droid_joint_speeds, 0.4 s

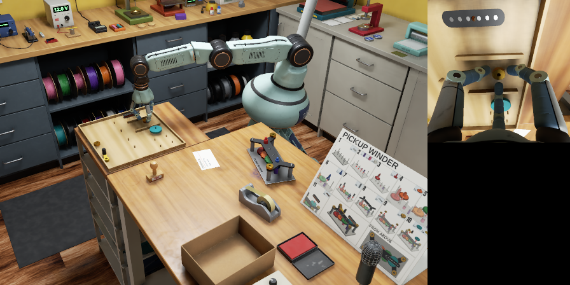R joints 134 88 18 6 82 -166, -541 -510 832, 0 2 -100, 87 50 1, 34, tips 0 -25 146, 21 13 147, -21 12 147. Torso joints 233. Base. Camera 532 -1816 1824, -40 73 -56, 87 49 1

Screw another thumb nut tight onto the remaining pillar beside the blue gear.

[-0.01, 0.02, 0.03, 0.00, -0.04, 0.00, 0.76, 0.000, 0.000, 0.000, 0.000, 0.000, 0.000, 0.000, 0.000, 0.000, 0.000, 0.000, 0.000, 0.000]
